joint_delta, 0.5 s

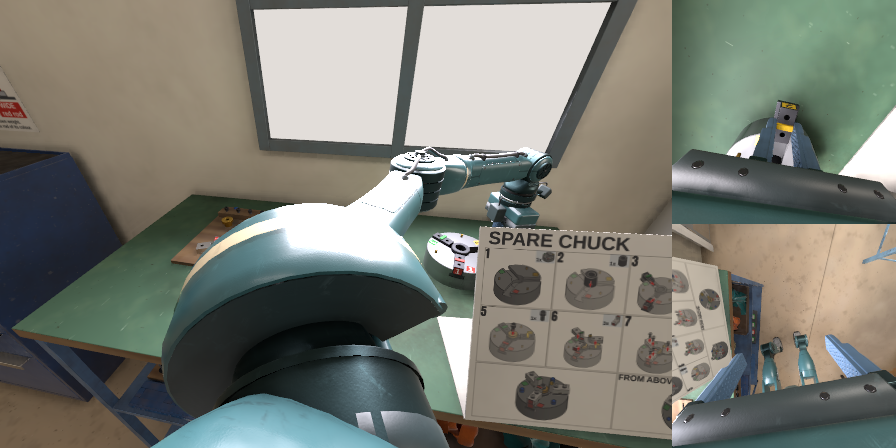R joints 107 18 -72 76 -79 115 -117, 475 -73 332, 0 0 -100, 0 -100 0, 110. L joints 84 54 -86 44 89 -86 -15, 541 540 70, 1 0 -100, -8 -100 0, 22. Torso joints 362. Base. Head 80 34. Camera 46 88 489, 15 82 -56, 98 -18 0

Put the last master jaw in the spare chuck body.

R500501500501500500500500 L486595509648498501553491 B500500500 E500500
